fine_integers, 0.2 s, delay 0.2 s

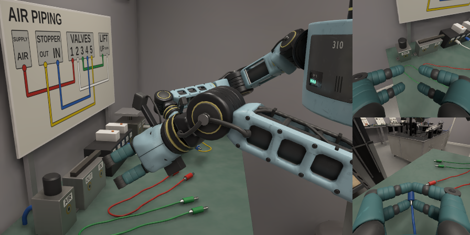R 402 -182 70, -39 83 -40, 91 42 0, 0, tips 19 -4 110, 19 6 110, -19 9 110, -19 -10 110. L 599 170 152, 65 -50 -58, -61 -79 0, 22, tips 19 19 109, 19 -19 109, -19 -19 109, -19 19 109. Base. Camera 561 695 380, -11 -96 -25, -99 11 0
40179,-18174,6991,-11087,-17367,-7231,0,1857,-387,10974,1857,594,11014,-1857,945,10989,-1857,-991,10971,59941,17048,15188,24134,-8198,12499,2182,1857,1916,10907,1857,-1886,10941,-1857,-1893,10907,-1857,1914,10905,0,0,0

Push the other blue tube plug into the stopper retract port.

47682,-11744,8407,-15771,-14268,-10548,0,1857,514,10226,1857,-776,9851,-1857,-451,9861,-1857,397,9894,59932,17064,15192,24136,-8197,12502,2193,1857,1898,10900,1857,-1892,10933,-1857,-1884,10914,-1857,1966,10937,8,-1,-1
